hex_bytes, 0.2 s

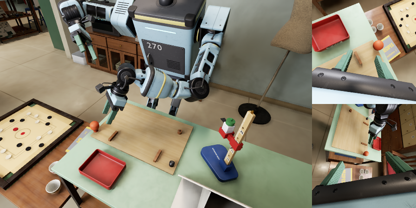R -301 333 764, 43 66 -61, -10 -64 -76, 110. L -186 506 525, -42 88 -22, -43 2 90, 60. Base. Camera 638, 3 63 77, 100 -4 0

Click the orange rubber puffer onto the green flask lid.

8008008008008008000008008008008008008007488076AB804
